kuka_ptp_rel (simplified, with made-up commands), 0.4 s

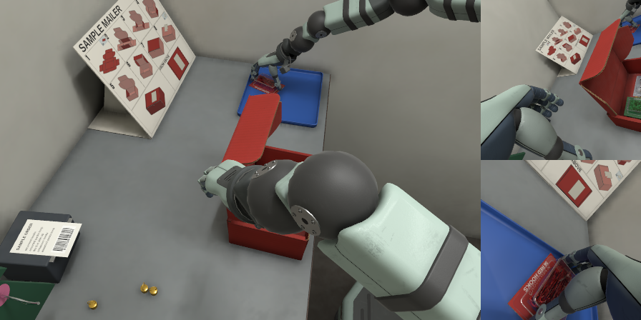R joints 77 39 54 40 21 -1 -48, 627 -467 781, 0 0 -100, 93 -38 0, 81, tips 12 -10 103, 18 87 105, 4 88 105, -11 89 102. L joints 83 51 118 85 70 -5 -91, 571 209 1052, -4 -19 -98, -79 60 -9, 70, tips 12 2 105, 18 -80 105, 3 -81 105, -11 -81 102. Torso joints 773. Base. Camera 507 538 1504, 13 -67 -73, -98 -21 2

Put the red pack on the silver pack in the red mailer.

R: PTP_REL {A1 0.45, A2 0.49, A3 -0.03, A4 1.27, A5 0.16, A6 0.70, A7 0.06}
L: PTP_REL {A1 0.00, A2 0.03, A3 0.02, A4 0.06, A5 0.00, A6 0.00, A7 0.03}
